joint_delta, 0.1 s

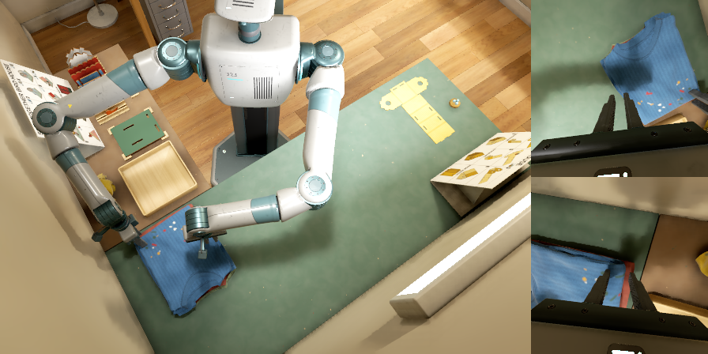R joints 76 66 -101 100 80 -57 89, 577 -426 63, 15 12 -98, -77 -61 -19, 44. L joints 87 -2 -92 78 -93 88 -86, 596 -131 202, 0 0 -100, 24 -97 0, 20. Torso joints 791. Base. Camera 833 53 1452, -35 0 -94, -2 100 1

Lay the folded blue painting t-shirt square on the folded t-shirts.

R494497499495497506500500 B500500500
